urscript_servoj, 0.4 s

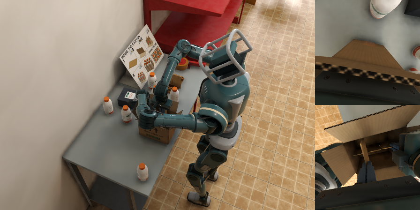R joints 111 -13 -103 84 114 -81 2, 339 133 1089, -1 -9 -100, 100 -1 0, 2. L joints 105 29 -122 97 -75 66 60, 453 134 984, -7 0 -100, -1 -100 1, 2. Torso joints 483. Base. Camera -48 1089 2432, 25 -58 -78, -92 -39 -1
servoj([1.9429, -0.2263, -1.7927, 1.4622, 1.9849, -1.4172, 0.0335]) # right
rq_move(250) # right
servoj([1.8270, 0.5095, -2.1316, 1.6974, -1.3130, 1.1510, 1.0453]) # left
rq_move(250) # left
set_torso([0.483])
set_base([0.000, 0.000, 0.0000])

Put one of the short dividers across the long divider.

servoj([1.9331, -0.2303, -1.8000, 1.4616, 1.9769, -1.4102, 0.0361]) # right
rq_move(255) # right
rq_move(255) # left
